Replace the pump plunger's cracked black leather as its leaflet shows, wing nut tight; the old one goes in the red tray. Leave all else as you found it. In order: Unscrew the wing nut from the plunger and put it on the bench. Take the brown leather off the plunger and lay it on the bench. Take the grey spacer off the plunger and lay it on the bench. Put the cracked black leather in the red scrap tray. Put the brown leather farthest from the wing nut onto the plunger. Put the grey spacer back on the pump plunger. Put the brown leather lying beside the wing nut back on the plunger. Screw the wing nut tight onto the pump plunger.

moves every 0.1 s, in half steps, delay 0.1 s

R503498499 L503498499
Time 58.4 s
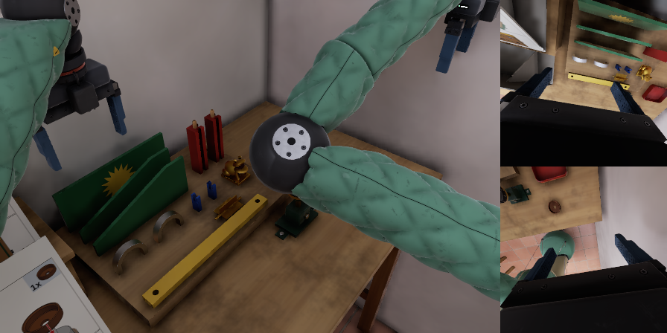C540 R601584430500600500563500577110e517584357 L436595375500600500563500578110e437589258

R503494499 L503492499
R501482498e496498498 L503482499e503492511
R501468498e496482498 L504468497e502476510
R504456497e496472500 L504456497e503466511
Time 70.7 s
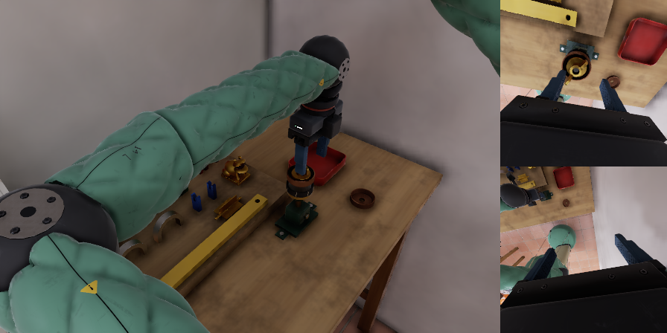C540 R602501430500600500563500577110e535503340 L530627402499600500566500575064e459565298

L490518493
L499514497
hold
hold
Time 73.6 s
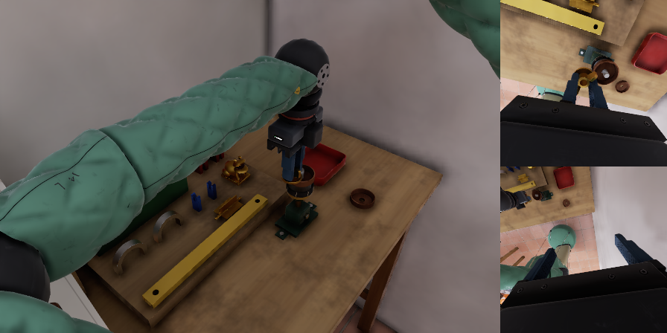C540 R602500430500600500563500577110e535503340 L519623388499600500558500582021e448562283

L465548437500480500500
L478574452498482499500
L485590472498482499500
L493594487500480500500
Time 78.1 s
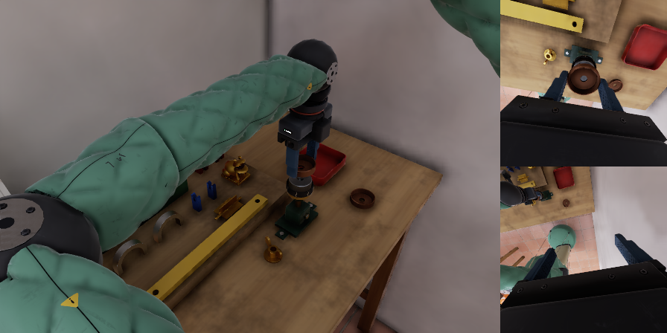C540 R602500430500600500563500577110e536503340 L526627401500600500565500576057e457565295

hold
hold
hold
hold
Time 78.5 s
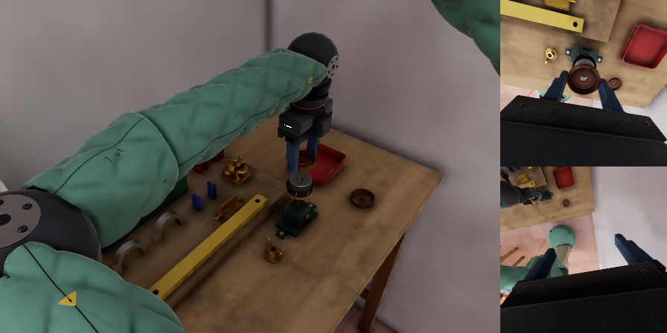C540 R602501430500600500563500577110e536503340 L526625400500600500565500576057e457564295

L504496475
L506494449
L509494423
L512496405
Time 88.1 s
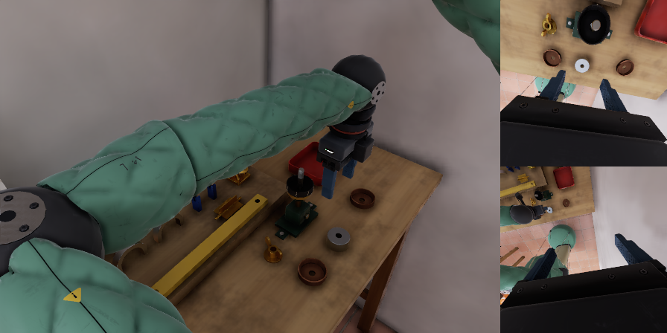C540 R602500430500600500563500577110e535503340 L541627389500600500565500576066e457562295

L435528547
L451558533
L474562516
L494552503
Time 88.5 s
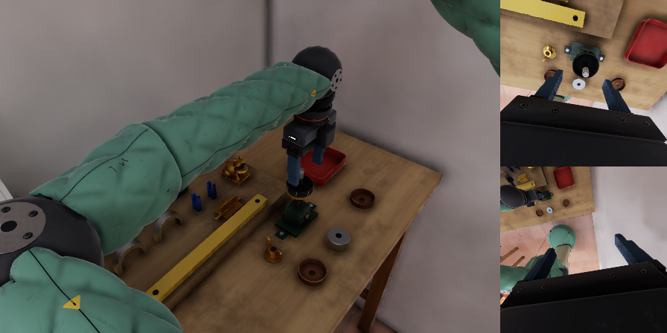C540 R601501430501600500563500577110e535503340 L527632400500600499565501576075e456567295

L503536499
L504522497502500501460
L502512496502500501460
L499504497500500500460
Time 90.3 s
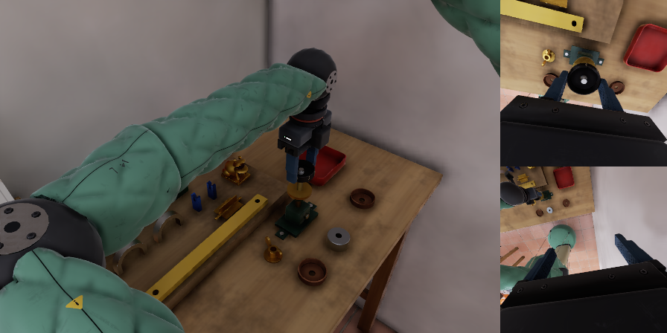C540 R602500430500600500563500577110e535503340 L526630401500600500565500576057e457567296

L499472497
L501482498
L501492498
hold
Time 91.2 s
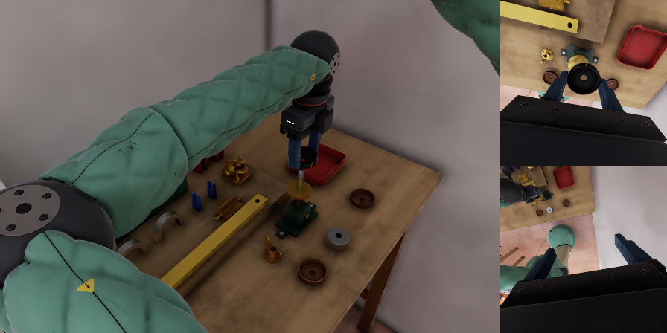C540 R602500430501600500563500577110e536503340 L528625405500600499565501576057e460564299

L542496588
L543496586
L542504583
L542516583
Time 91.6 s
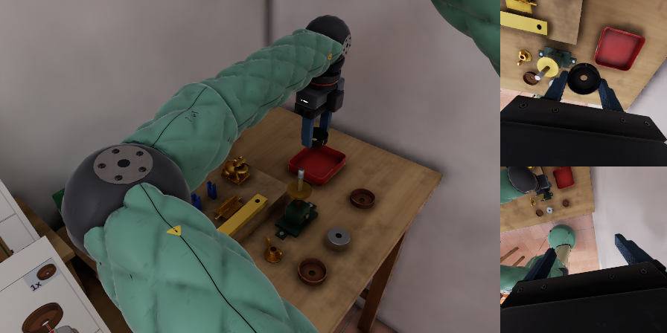C540 R602501430500600500563500577110e535503340 L537625425500600499565501576057e475566314

L536536573
L531556561
L518568539
L511574522
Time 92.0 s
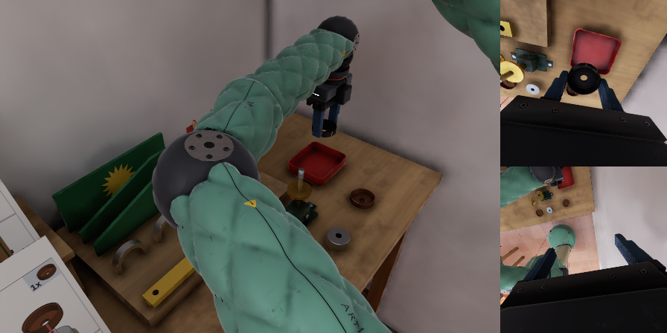C540 R602501430500600500563500577110e535503340 L545633441500600499565501576057e492572326

L503556506
L501534498
L501514498
L501504498
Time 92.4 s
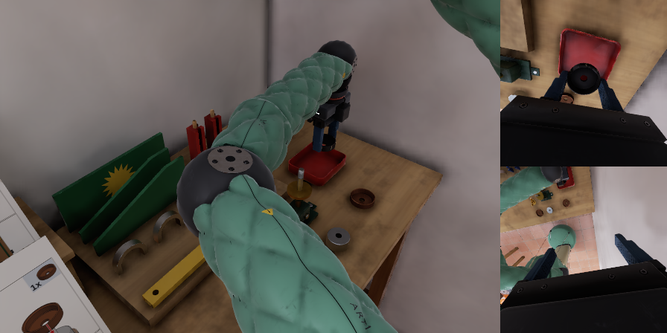C540 R602501430501600500563500577110e535503339 L547647445500600499565501576057e495579329

hold
hold
hold
hold
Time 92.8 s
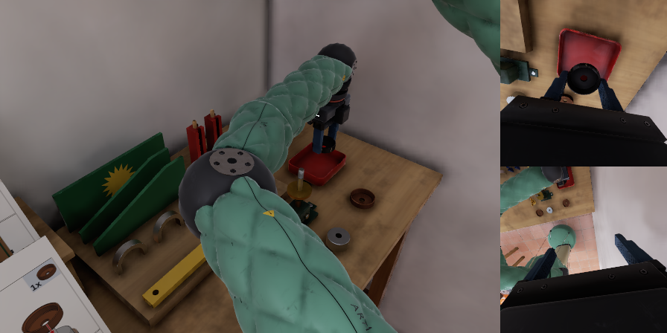C540 R602501430500600500563500577110e535503340 L547648445500600500565501576057e495580329

L503510499
L504528500
L504546502
L502556501
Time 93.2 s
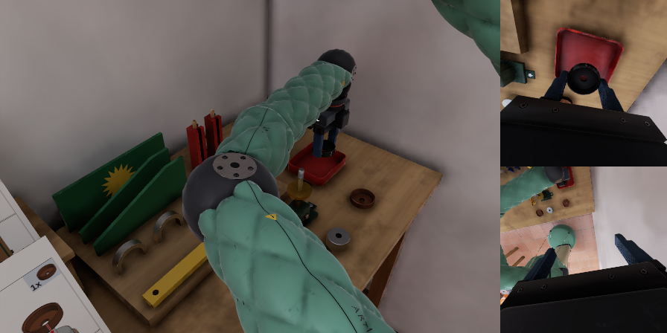C540 R602500430500600500563500577110e535503340 L547652445500600499565501576057e496582329

L502554501
L503546499
L502532496
L502518496
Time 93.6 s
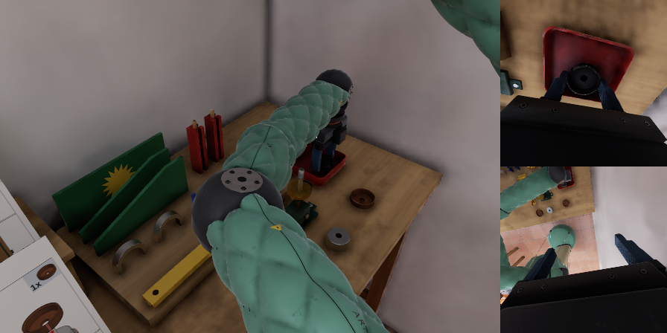C540 R602501430500600500563500577110e535503340 L548665446500600499565501576057e498589330

L502506496
hold
hold
hold
L499498497501500498515
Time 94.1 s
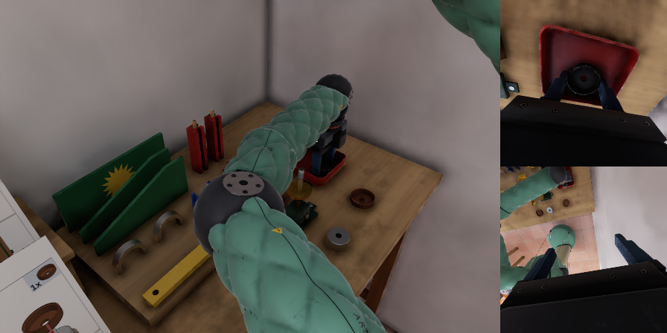C540 R602500430500600500563500577110e535503340 L548666446499600499565501576057e498590330

L499498497501500498511
hold
hold
L502480496
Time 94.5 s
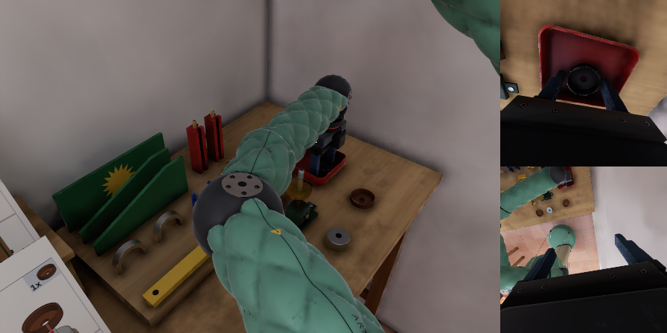C540 R602501430500600500563500577110e535503340 L547666446500600500565500576068e498590330

L503454495
L500424496
L499402497
L504390493
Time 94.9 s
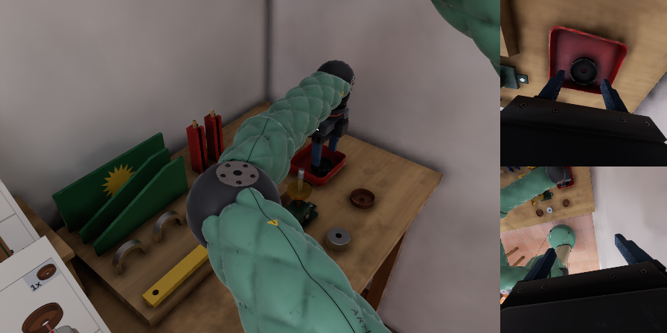C540 R602500430500600500563500577110e535503340 L548655446500600500565500576068e497585330

L507388486
L518400471
L531416451
L543438430500500500507
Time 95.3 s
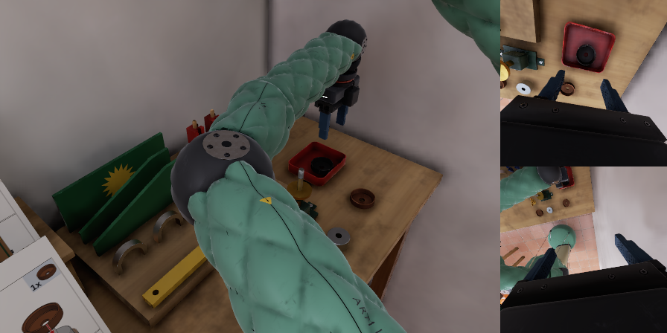C540 R602501430500600500563500577110e535503340 L551632441500600500565500576068e495572328

L553468417
L557498413e474496484
L555526413e474508484
L544556428
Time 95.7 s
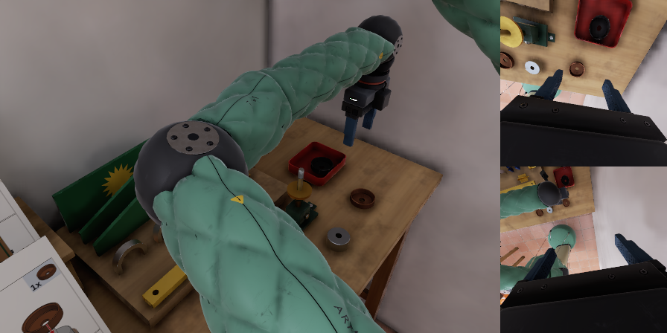C540 R602500430500600500563500577110e535503340 L562628424500600501565500576075e487566323

L530584452
L521600473
L509596491
L504578497
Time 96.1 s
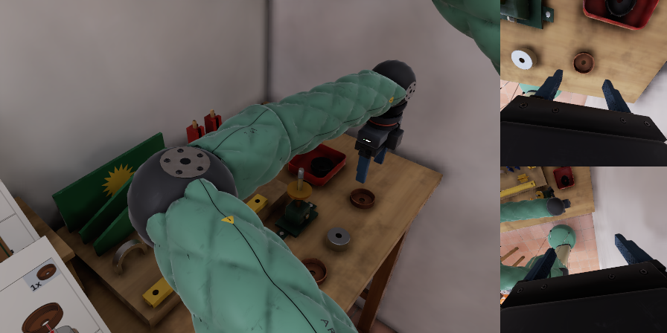C540 R602501430501600500563500577110e535503340 L568647416500600500565500576075e484573322

L502552496
L502526496
L499510497
L499502497
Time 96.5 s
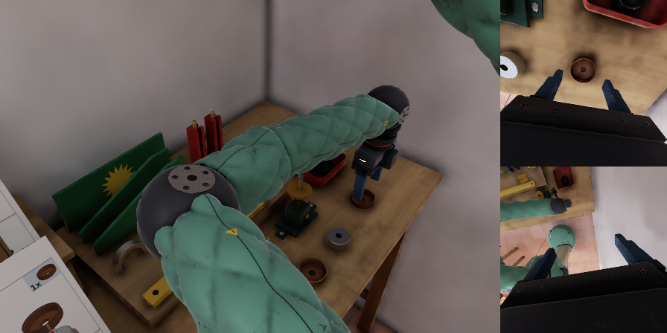C540 R602500430500600500563500577110e535503340 L568657416500600500565500576075e485580322

hold
hold
hold
L501508498
L501522498
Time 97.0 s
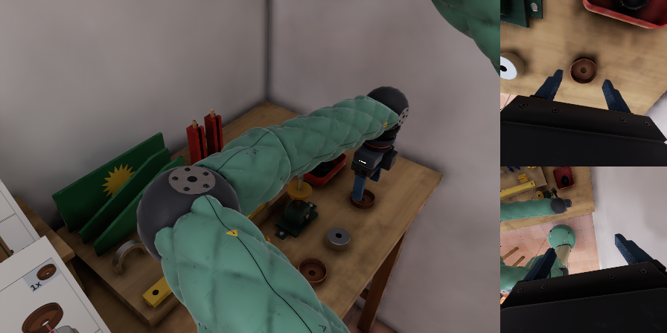C540 R602501430500600500563500577110e535503340 L568658416500600500565500576075e485581322

L498532499
L498532499
L499522497
L497514496502500501460
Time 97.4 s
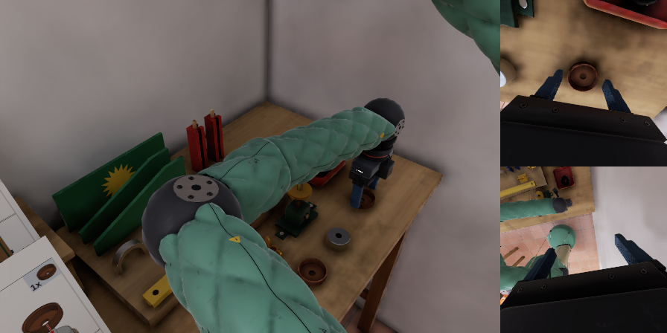C540 R602501430500600500563500577110e535503340 L568666416500600500565500576075e485585323

L497506496502500501460
L501500498500500500460
L501498498500500500490
L501498498500500500490
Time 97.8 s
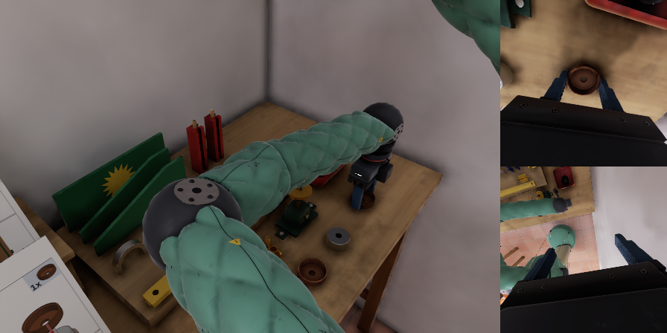C540 R602500430500600500563500577110e535503340 L567667416500600500565500576057e485586323

L499498497500500500490
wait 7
L502476496
L502450496
L501424498
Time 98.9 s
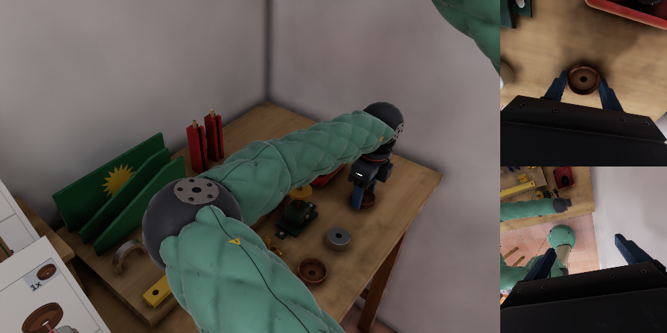C540 R602501430500600500563500577110e535503340 L567665416500600500565500576057e485585323

L501404498
L501394498
L497396496
L490402493
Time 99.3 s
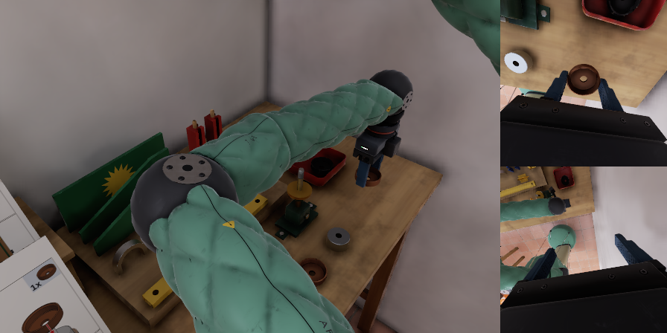C540 R602500430500600500563500577110e535503340 L567646416500600500565500576057e484574322

L481402490
L460414481
L441434474
L424460469
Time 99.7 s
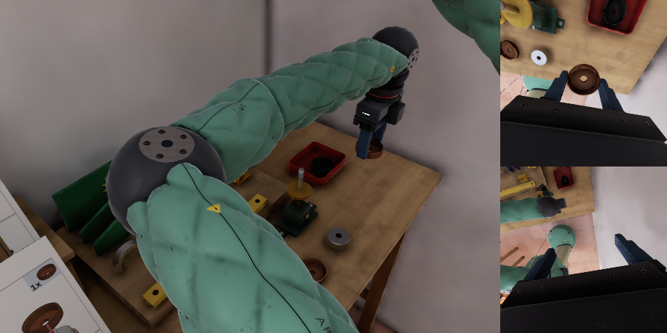C540 R602501430500600500563500577110e535503340 L562626414500600500565500576057e480564317

L414486466
L409498463
L406502464
L416504467
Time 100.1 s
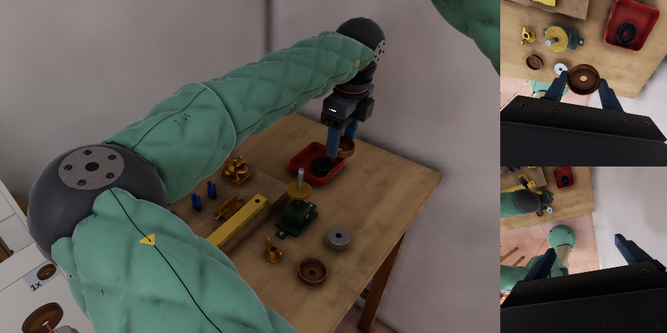C540 R602500430501600500563500577110e535503340 L544621407500600500565500576057e467562306

L427508471
L452512479
L477514488e489510490
L490510493
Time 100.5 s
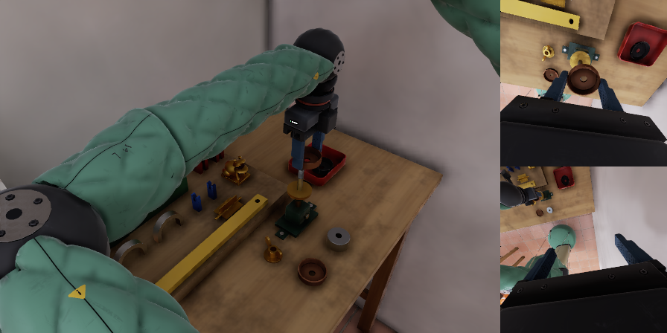C540 R602500430501600500563500577110e536503340 L528624401500600500565500576057e458564296

hold
hold
hold
L498502495
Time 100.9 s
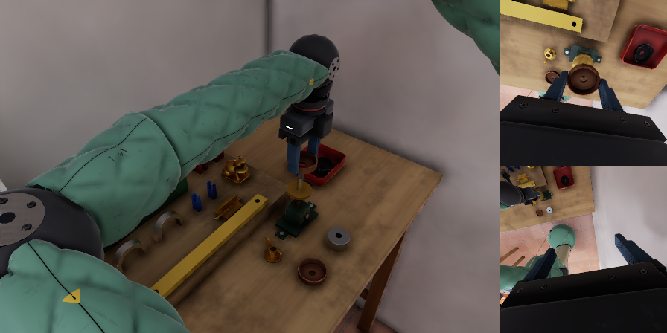C540 R602501430500600500563500577110e536503340 L527626401500600500565500576057e457564295

L498510495
L497516496
L499516497
L500508496
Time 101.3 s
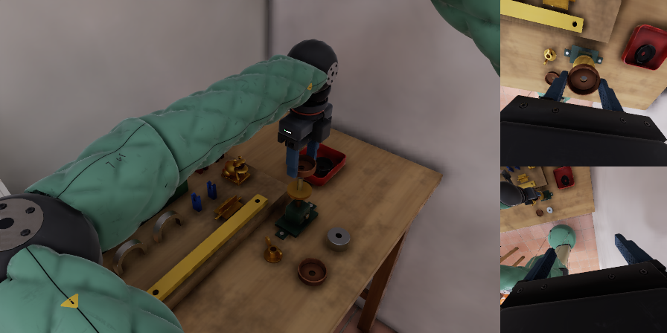C540 R602500430500600500563500577110e536503340 L526628401500600500565500576057e456565295

L500502496
hold
hold
L500516496
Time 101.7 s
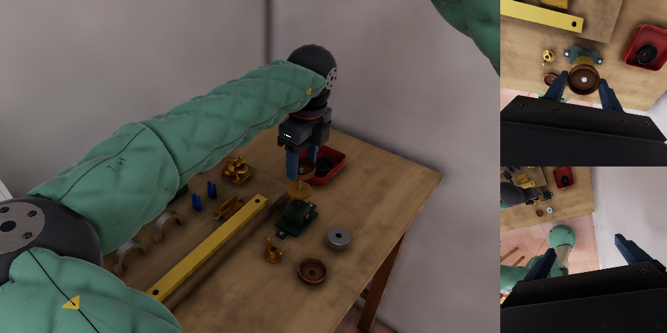C540 R602501430500600500563500577110e536503340 L526630401500600500565500576057e456566295

L499534497
L499542497
L500542496
L500536496
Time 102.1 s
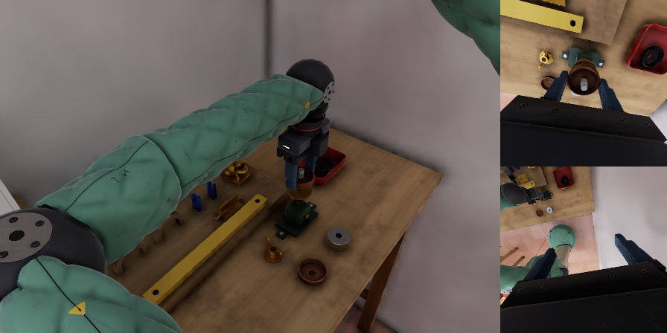C540 R602501430500600500563500577110e536503340 L526639401500600500565500576057e456571296

L499524497
L500512496
L500502496
hold
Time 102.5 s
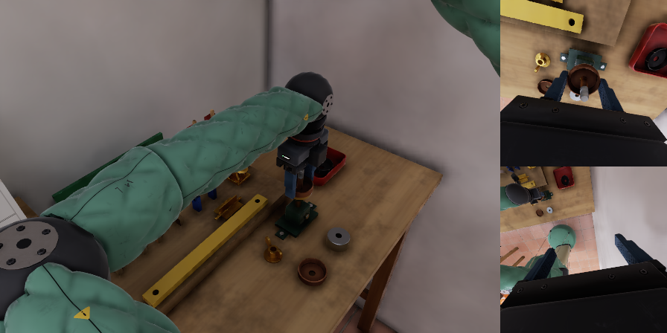C540 R602500430500600500563500577110e536503340 L526642401500600500565500576057e456573296

hold
L500500496500500500518
hold
hold
hold
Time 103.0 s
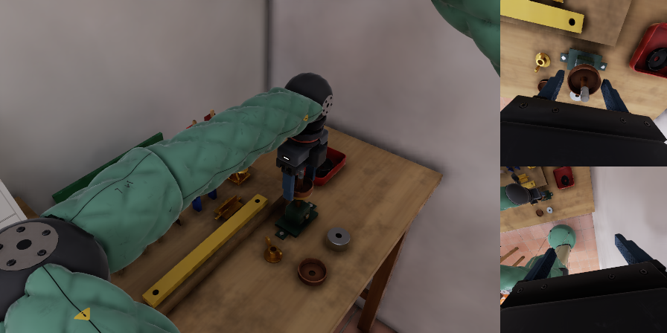C540 R602501430500600500563500577110e535503340 L526643400500600500565500576075e456573296

L501490498
L501472498
L502448496
L509426487
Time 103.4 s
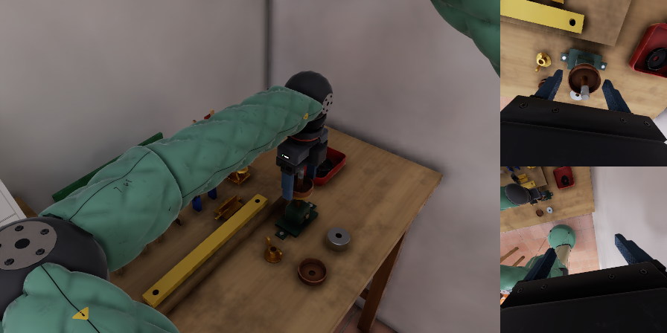C540 R602501430500600500563500577110e536503340 L526639401500600500565500576075e456570295

L522420475500500500491
L550444456
L573486439
L575520438e505506507
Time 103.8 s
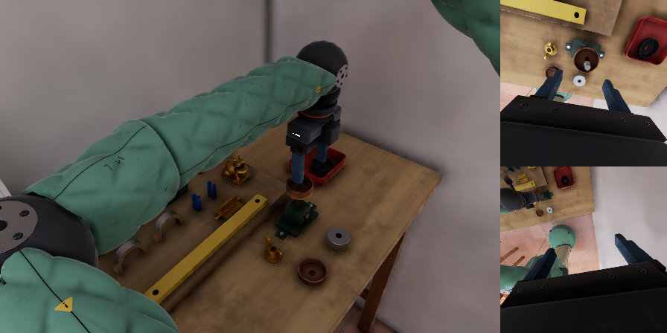C540 R602500430500600500563500577110e536503340 L532626395500600500565500576072e456564294

L564546448
L545574462
L526594480
L512594490
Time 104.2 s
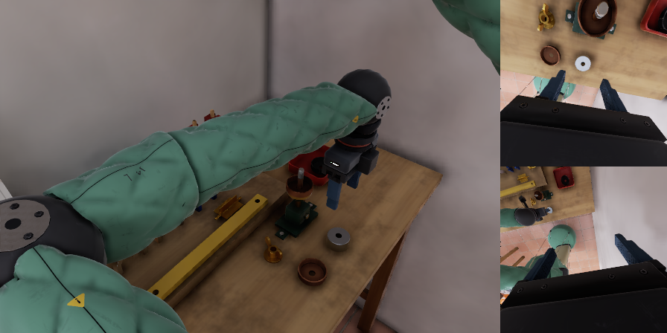C540 R602500430500600500563500577110e536503340 L546636385500600500565500576066e457567296

L505586496
L502562496
L502540496
L499518497
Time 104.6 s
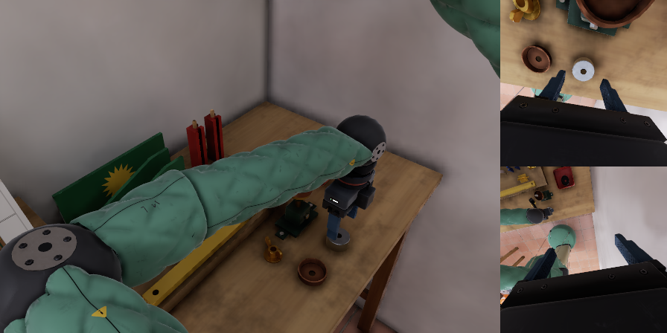C540 R602501430501600500563500577110e536503340 L547655384500600500565500576066e457578298

hold
hold
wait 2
L501498498
hold
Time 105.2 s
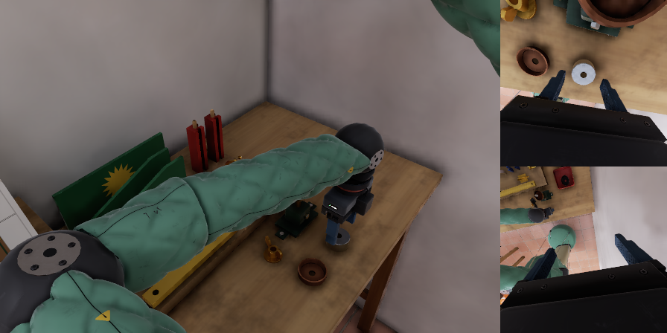C540 R602501430500600500563500577110e536503340 L547658384500600500565500576066e457580298

hold
L501496498
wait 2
L501512498
L498526499
L499526497
